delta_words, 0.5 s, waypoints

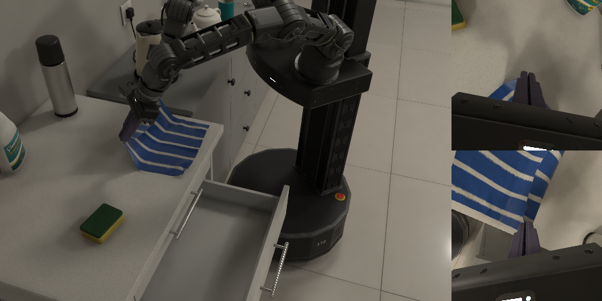R -207 785 1195, -30 94 -15, -84 -34 -41, 2. L -274 786 977, -49 87 -3, -40 -20 90, 2. Camera 1807, 0 65 76, 100 0 0

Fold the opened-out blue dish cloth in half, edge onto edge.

R right 95 down 3 near 23 tipaway 1 tipleft 5 close 2 L right 98 down 3 near 25 tipaway 9 cw 3 tipright 2 open 1
